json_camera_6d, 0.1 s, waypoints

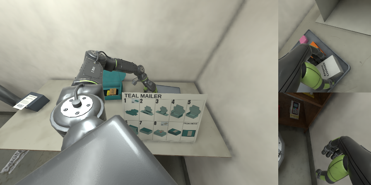R 288 748 454, 0 66 75, 61 -60 52, 42, tips 15 18 124, 21 75 125, 4 75 125, -13 76 122, -27 78 109. L 83 20 764, -1 66 76, -89 -35 30, 47, tips 15 -14 125, 21 -76 126, 4 -76 126, -13 -76 122, -28 -76 109. Base. Head 49 49. Camera 1436, 0 -66 -75
{"right": {"position": [0.288, 0.748, 0.454], "rotation": [-0.791, -0.461, 0.402, 0.611, -0.596, 0.521], "gripper": 0.042, "thumb": [0.015, 0.018, 0.124], "index": [0.021, 0.075, 0.125], "middle": [0.004, 0.075, 0.125], "ring": [-0.013, 0.076, 0.122], "little": [-0.027, 0.078, 0.109]}, "left": {"position": [0.083, 0.020, 0.764], "rotation": [-0.457, 0.670, -0.585, -0.890, -0.348, 0.296], "gripper": 0.047, "thumb": [0.015, -0.014, 0.125], "index": [0.021, -0.076, 0.126], "middle": [0.004, -0.076, 0.126], "ring": [-0.013, -0.076, 0.122], "little": [-0.028, -0.076, 0.109]}, "base": [0.000, 0.000, 0.000], "head": [0.848, 0.850]}

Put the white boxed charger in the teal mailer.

{"right": {"position": [0.288, 0.748, 0.455], "rotation": [-0.784, -0.466, 0.409, 0.620, -0.590, 0.517], "gripper": 0.042, "thumb": [0.015, 0.018, 0.124], "index": [0.022, 0.075, 0.125], "middle": [0.004, 0.074, 0.124], "ring": [-0.013, 0.076, 0.122], "little": [-0.027, 0.078, 0.109]}, "left": {"position": [0.082, 0.021, 0.764], "rotation": [-0.454, 0.675, -0.581, -0.891, -0.344, 0.296], "gripper": 0.030, "thumb": [0.016, -0.036, 0.121], "index": [0.021, -0.065, 0.124], "middle": [0.005, -0.070, 0.124], "ring": [-0.012, -0.073, 0.122], "little": [-0.028, -0.073, 0.109]}, "base": [0.000, 0.000, 0.000], "head": [0.834, 0.850]}
